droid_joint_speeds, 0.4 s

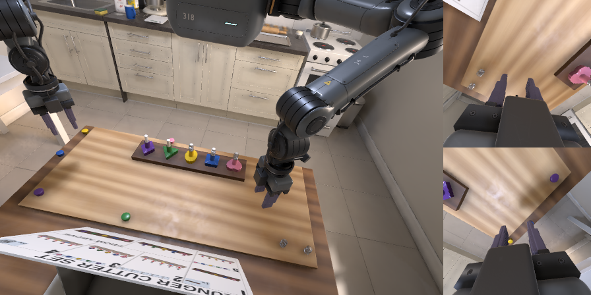R joints 102 67 -120 115 -71 -4 86, 398 -370 157, 0 0 -100, 77 -64 0, 42. L joints 97 41 -124 101 -60 0 84, 465 253 107, 0 0 -100, -91 -42 0, 42. Torso joints 618. Base. Camera 828 133 604, -73 -4 -69, -16 98 11

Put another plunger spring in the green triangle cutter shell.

[0.00, 0.00, 0.00, 0.00, 0.00, 0.00, 0.00, 0.55, -0.09, 0.10, -0.07, -0.64, 0.10, 0.24, -0.65, 0.56, -0.001, 0.000, 0.000, 0.000]
